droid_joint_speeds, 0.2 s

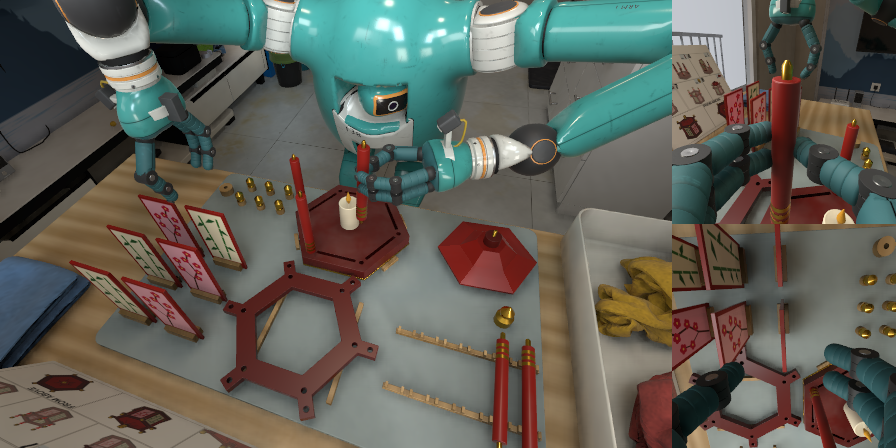R joints 127 63 -72 84 106 -104 -127, 552 -177 1020, 0 0 -100, -100 -1 0, 60, tips 0 -39 145, 12 38 147, -12 38 147. L joints 118 97 -103 132 -125 -18 -58, 466 81 1006, 34 -93 -12, -94 -34 -1, 11, tips 0 14 144, 12 -14 146, -12 -14 146. Torso joints 370. Base. Camera 848 190 1340, -62 -27 -74, -33 94 -7

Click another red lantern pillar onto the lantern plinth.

[0.00, 0.00, 0.00, 0.00, 0.00, 0.00, 0.00, 0.52, 0.000, 0.000, 0.000, 0.000, 0.000, 0.000, 0.000, 0.000, 0.000, 0.11, 0.03, -0.14, -0.02, -0.34, -0.12, 0.30, 1.00, 0.000, 0.000, 0.000, 0.000, 0.000, 0.000, 0.000, 0.000, 0.000, 0.000, 0.000, 0.000, 0.00]
